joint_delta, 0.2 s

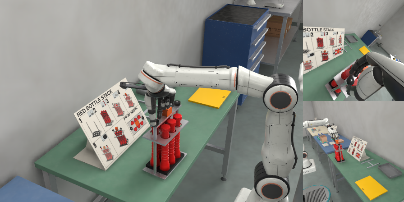R joints -18 -1 95 -69 103 57, 549 18 300, -2 0 -100, 36 -93 0, 40, tips 21 35 176, 34 96 178, 9 97 178, -14 60 84, -31 57 76. Torso joints 455. Base. Camera -76 1024 1052, 47 -73 -49, -84 -54 0

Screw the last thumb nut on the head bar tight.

R528419581609304386501t500499500i499502500m500501500r500499506l501499505 B500500500
